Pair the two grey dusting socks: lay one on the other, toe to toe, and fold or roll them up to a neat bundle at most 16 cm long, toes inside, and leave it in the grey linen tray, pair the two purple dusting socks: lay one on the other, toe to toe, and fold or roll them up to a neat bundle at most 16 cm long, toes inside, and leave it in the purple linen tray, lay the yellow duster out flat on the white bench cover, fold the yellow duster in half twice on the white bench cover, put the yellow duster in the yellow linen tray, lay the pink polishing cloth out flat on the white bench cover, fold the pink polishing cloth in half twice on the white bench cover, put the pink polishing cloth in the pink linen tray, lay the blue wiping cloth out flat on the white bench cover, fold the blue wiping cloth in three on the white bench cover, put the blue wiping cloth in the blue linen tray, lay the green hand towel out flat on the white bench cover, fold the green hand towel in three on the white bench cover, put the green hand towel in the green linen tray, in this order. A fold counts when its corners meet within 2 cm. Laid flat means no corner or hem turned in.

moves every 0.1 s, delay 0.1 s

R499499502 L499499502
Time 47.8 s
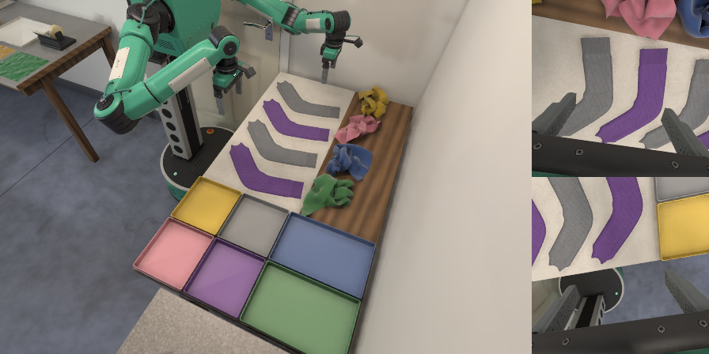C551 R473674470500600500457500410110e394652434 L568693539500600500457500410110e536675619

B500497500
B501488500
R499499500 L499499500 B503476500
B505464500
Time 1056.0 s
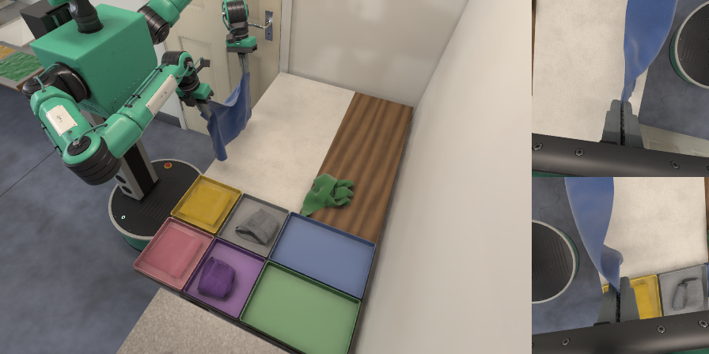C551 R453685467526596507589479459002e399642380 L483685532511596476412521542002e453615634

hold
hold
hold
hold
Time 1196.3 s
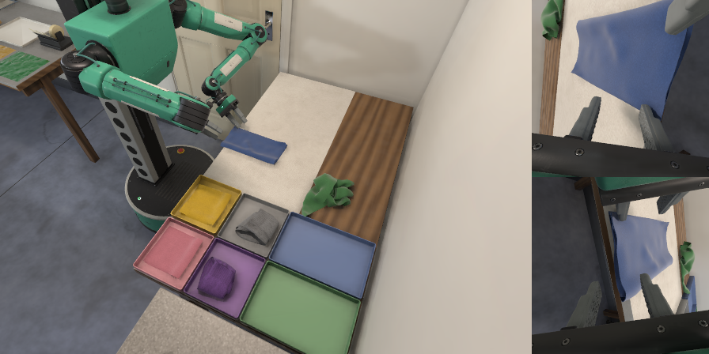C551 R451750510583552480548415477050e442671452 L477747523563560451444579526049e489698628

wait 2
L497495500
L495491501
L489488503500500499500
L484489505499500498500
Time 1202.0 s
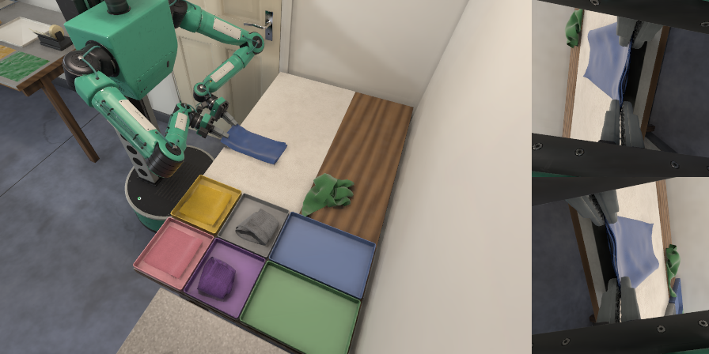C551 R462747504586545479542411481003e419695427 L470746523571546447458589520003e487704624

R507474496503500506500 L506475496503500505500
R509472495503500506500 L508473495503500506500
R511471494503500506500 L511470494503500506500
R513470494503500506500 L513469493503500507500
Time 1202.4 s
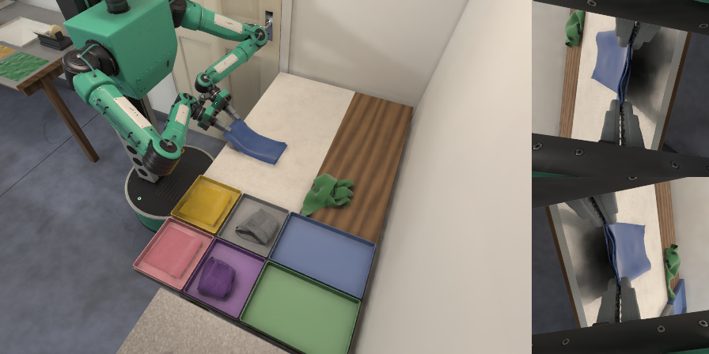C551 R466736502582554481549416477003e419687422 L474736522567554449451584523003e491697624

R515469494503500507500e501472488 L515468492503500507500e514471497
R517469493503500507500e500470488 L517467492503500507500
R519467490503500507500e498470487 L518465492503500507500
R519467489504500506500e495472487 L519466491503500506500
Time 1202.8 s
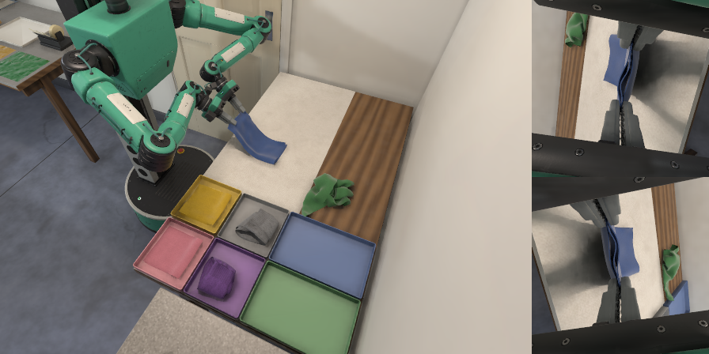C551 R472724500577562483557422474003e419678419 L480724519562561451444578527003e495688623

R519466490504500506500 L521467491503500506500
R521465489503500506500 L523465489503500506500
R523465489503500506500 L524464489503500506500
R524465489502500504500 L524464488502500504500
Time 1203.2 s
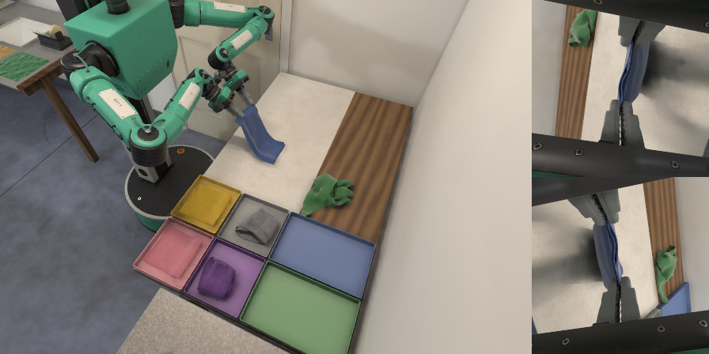C551 R483709495570570487564430470003e417664414 L491708514555570454436571530003e499673623

R524465489501500502500 L523466488501500503500
R523466489501500502500 L523467488501500502500
R522468489e500479499 L523467489
R521469489500500501500 L522469490501500501500
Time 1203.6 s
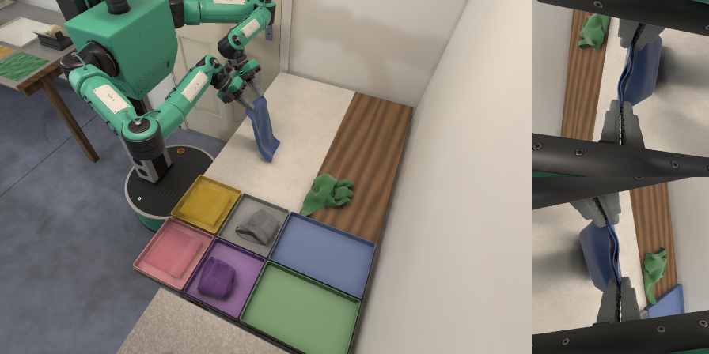C551 R492696491568572488567432469003e417657413 L500696509553572455434568531003e501666621

R520470490 L521470490
R519471491 L519472490
R518472491500500499500 L518472491499500499500
R516473492 L515473492499500498500
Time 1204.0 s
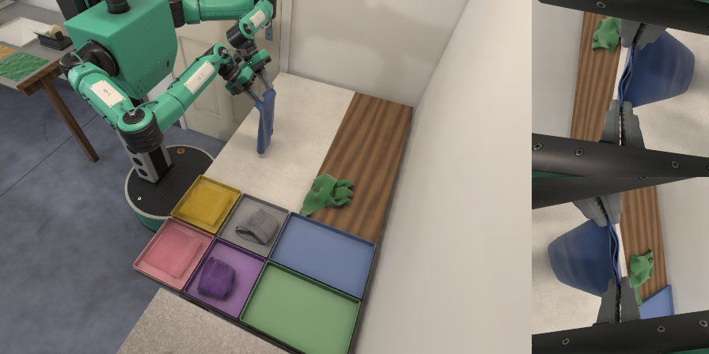C551 R500684487567573488567433469003e417650413 L509684505552573456433567532003e502659619

R514474493500500498500 L513474493
R512476494e501496501 L511476494e501487493
R511479494499500499500e502489503 L510478494499499499500e500488494
R510481495499500499500e502487504 L508481495
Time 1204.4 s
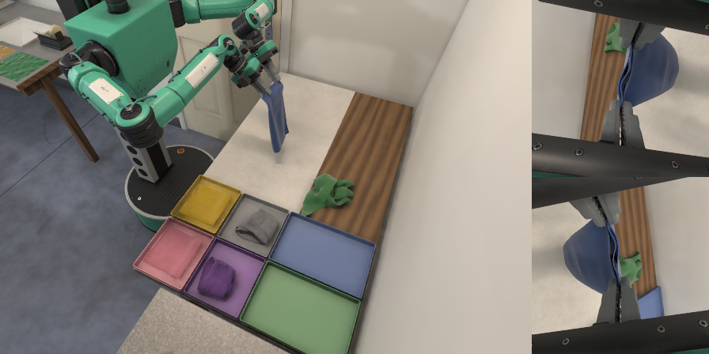C551 R507675484569572488566432469003e417646414 L515674502553572455434568531003e502654616

R508483496 L506485497499500499500
R503490498 L503491499
L501495499
hold
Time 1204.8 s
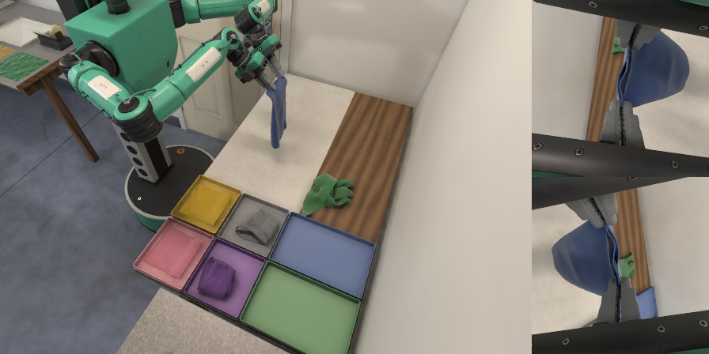C551 R510669482569571487565431469003e418641415 L518669501554571455435569530003e503651615

hold
hold
hold
hold
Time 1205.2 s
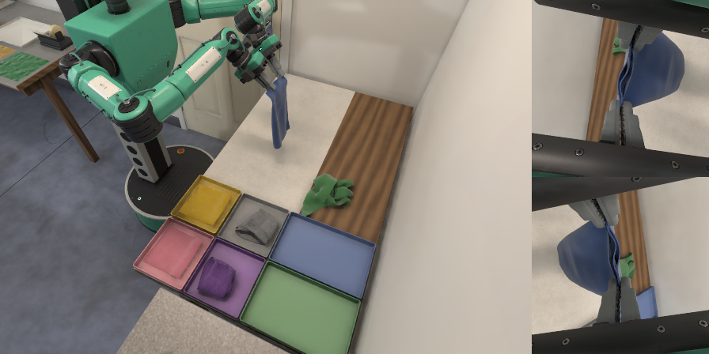C551 R510669482569571487565431469003e418642415 L518669501554571455435570530003e503651615

hold
hold
hold
hold
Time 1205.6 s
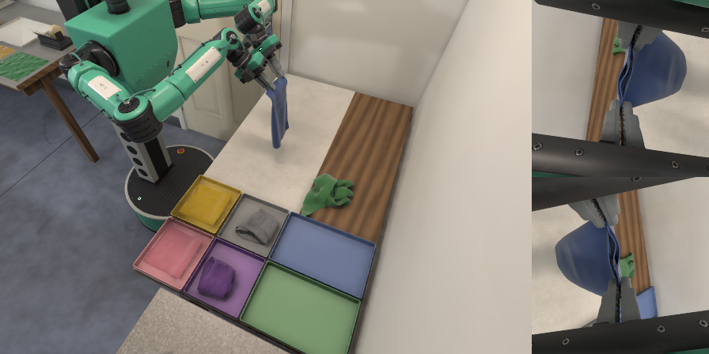C551 R510669482569571487565431469003e418642415 L518669501554571455435570530003e503651615

hold
hold
hold
hold
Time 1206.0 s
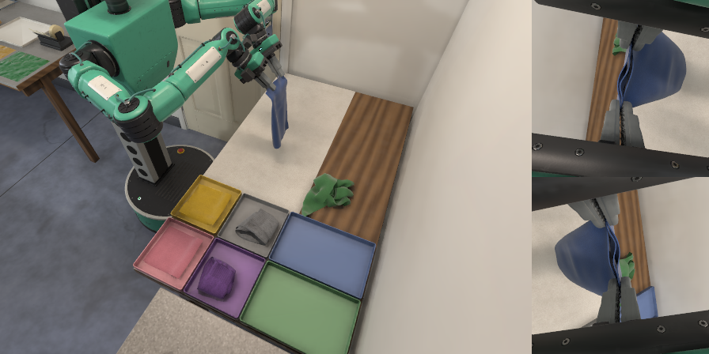C551 R510669482569571487565431469003e418642415 L518669501554571455435570530003e503651615

hold
hold
B501498500
B503491500
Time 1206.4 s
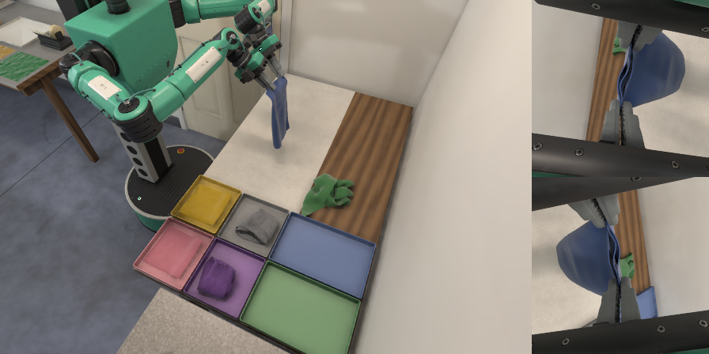C551 R510669482569571487565431469003e418642415 L518669501554571455435570530003e503651615

B507482500
L498499497501500500500 B511472500
B514463500
R498500497 B517455500
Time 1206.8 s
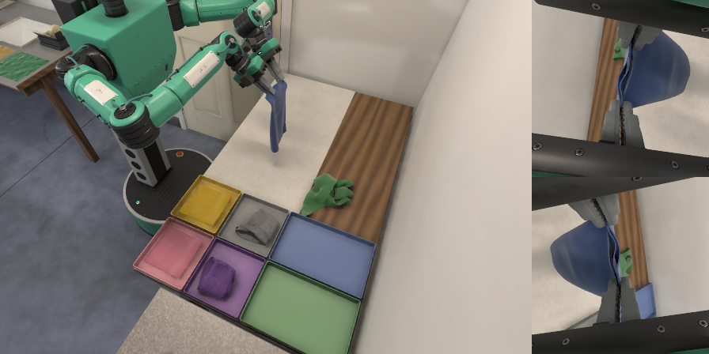C551 R509669471569571487565431469003e416642403 L517669490554571455435569531003e502651603

B520448500
B522442499
B523438499
B525435500
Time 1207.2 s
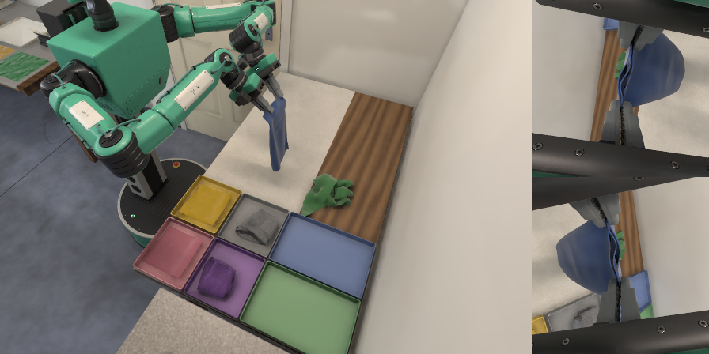C551 R506669445569571487565431469003e414642378 L514669464554571455435569531003e500651578

B526434500
B525434499
B524436499
B524438500
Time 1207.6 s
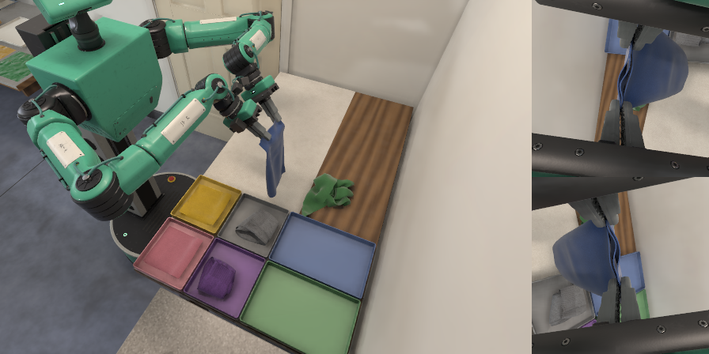C551 R504669419569571487565431469003e412642356 L512669438554571455435569531003e498651556

B522443500
B519450500
B517457499
B514465499
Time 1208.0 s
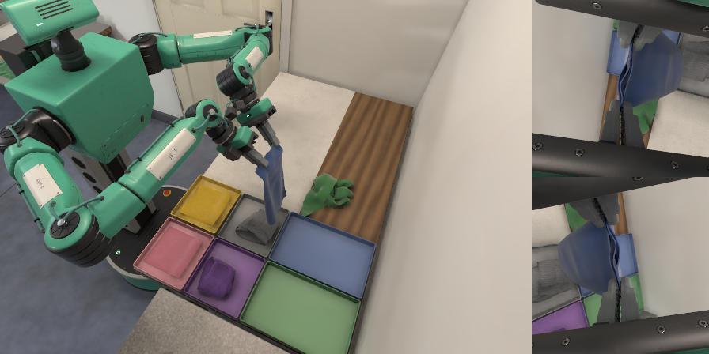C551 R502669392569571487565431469003e410642326 L510669411554571455435569531003e496651525

B510474500
B506484500
hold
hold
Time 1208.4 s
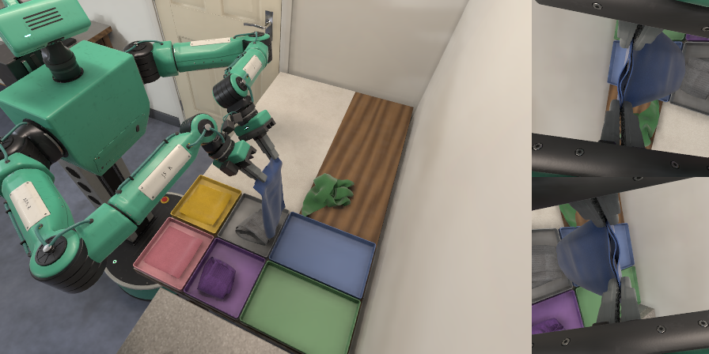C551 R501669384569571487565431469003e409642318 L509669403554571455435569531003e495651518

B500500500
hold
hold
hold
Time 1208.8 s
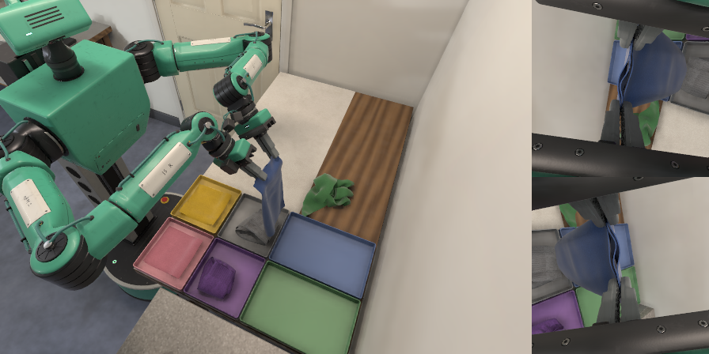C551 R501669385569571487565431469003e409642317 L509669403554571455435569531003e495651517

hold
hold
hold
hold
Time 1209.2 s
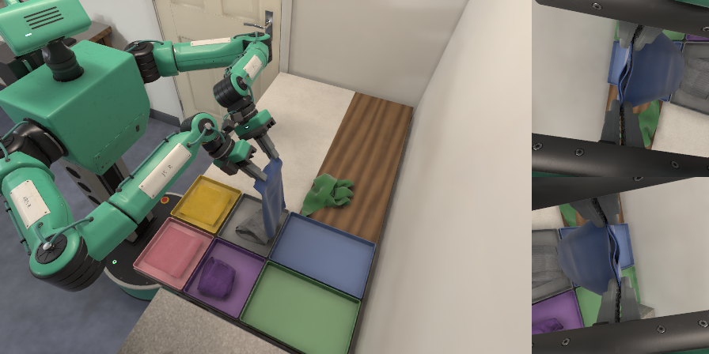C551 R501669385569571487565431469003e409642317 L509669403554571455435569531003e495651517

hold
hold
hold
hold
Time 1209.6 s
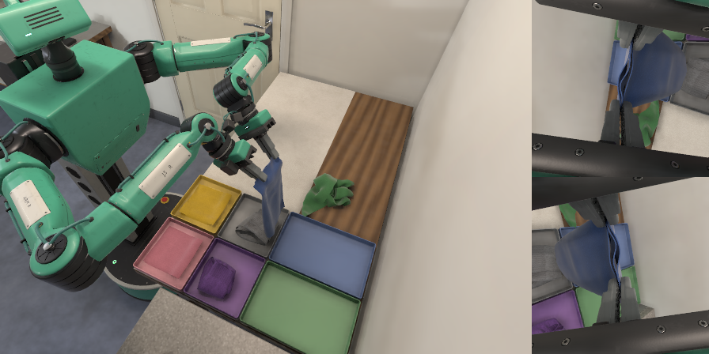C551 R501669385569571487565431469003e409642317 L509669403554571455435569531003e495651517

hold
hold
hold
R502499499 L501499499
R505500497 L504499497
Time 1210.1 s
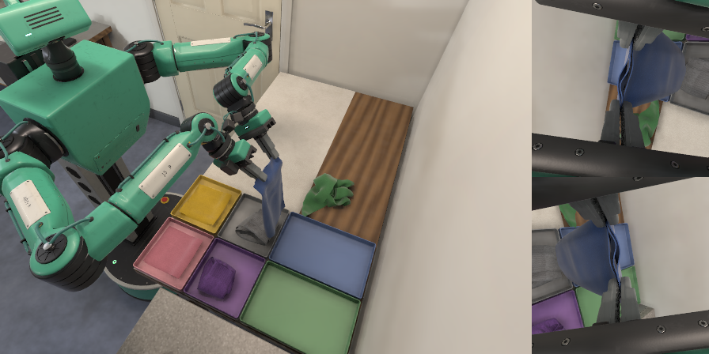C551 R501669385569571487565431469003e409642317 L509669403554571455435569531003e495651517

R509500495500500499500 L509500495500500499500
R513500493 L514501493
R518501492499500499500 L518501491499500499500
R522501490499500498500 L522500490499500499500
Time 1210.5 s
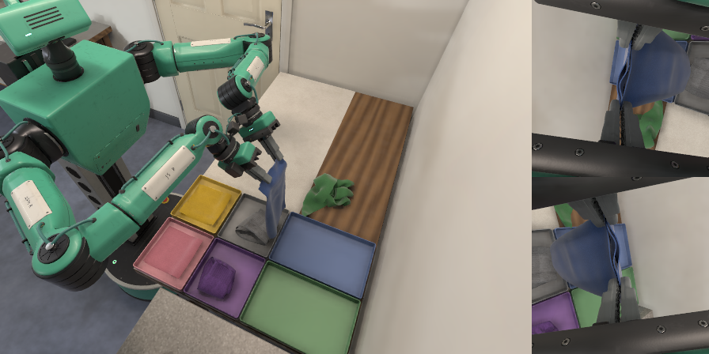C551 R506670382570571487565430469003e410643318 L514669401555571455435570531003e495652515

R526501489499500498500 L525501490499500498500
R528500487499500498500 L528503489499500498500
R530502486499500498500 L530504486499499498500
R532504484499500498500e509504509 L532504484499499498500
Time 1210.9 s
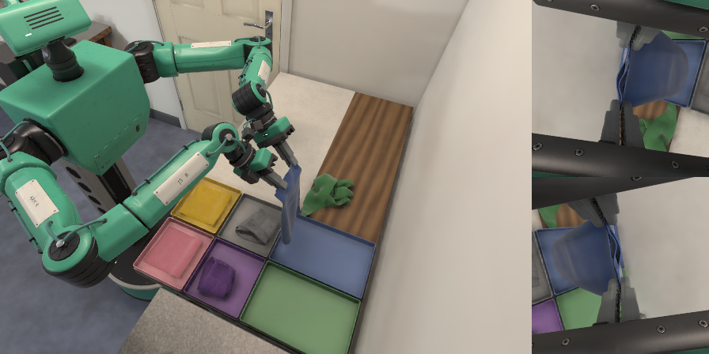C551 R516670378571569486563429470003e412644320 L524670397556569454437571530003e496653513

R534505483499500497500 L533505483499500497500e501503483
R535505482499500497500 L535506482498500497500e501503482
R534506484499500497500 L536506482498500497500
R535507483499500497500 L537508481
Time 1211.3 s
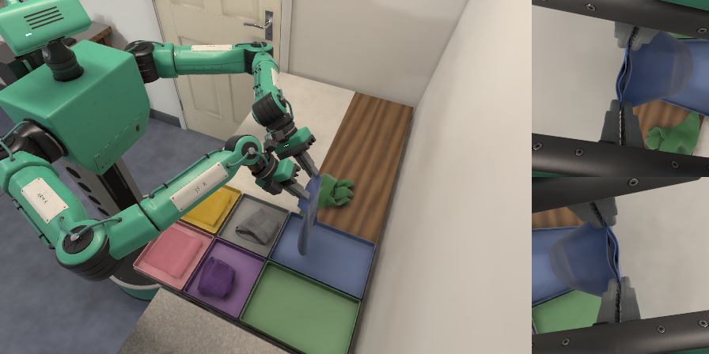C551 R531673371573567485561426471003e416646324 L539673390558567454439573529003e496654506

R536508483499500497500 L537508482499500498500
R536510484499500498500 L535509483498500497500
R535510484499500498500 L534510483498500497500
R533510485498500497500 L534510484499500497500
